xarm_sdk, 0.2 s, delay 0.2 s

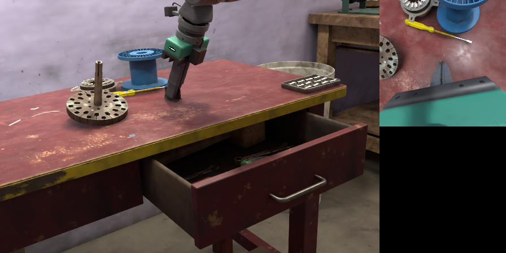R 122 -751 782, 13 -39 -91, -93 -37 2, 2. Camera 611 101 1049, -50 -80 -34, -84 55 -6
arm.set_servo_cartesian([121.9, -750.7, 782.1, 178.6, -24.3, -67.5])
arm.set_gripper_position(19)

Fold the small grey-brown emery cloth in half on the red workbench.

arm.set_servo_cartesian([94.3, -680.5, 787.5, 172.7, -22.0, -68.0])
arm.set_gripper_position(6)
